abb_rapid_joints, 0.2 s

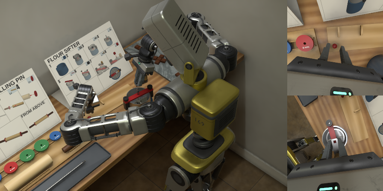R joints 87 29 -81 119 -94 79 16, 357 6 200, 9 33 -94, 97 -26 0, 19. L joints 79 53 -95 101 -110 61 31, 500 220 63, 30 -12 -95, -38 -92 0, 32. Torso joints 474. Base. Camera -673 900 1475, 53 -47 -71, -71 -71 -6
T_ROB_R: MoveAbsJ [87.0,28.6,-81.1,119.1,-94.1,78.7,15.6], vmax, fine, tool0;
T_ROB_R: g_MoveTo 19.3;
T_ROB_L: MoveAbsJ [78.5,52.6,-95.2,101.0,-109.5,60.9,30.8], vmax, fine, tool0;
T_ROB_L: g_MoveTo 32.2;
Set_torso [474.5];
Set_base [0.0,0.0,0.0];

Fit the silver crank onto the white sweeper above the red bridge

T_ROB_R: MoveAbsJ [86.1,28.1,-81.5,119.2,-93.8,78.3,12.6], vmax, fine, tool0;
T_ROB_R: g_MoveTo 0.4;
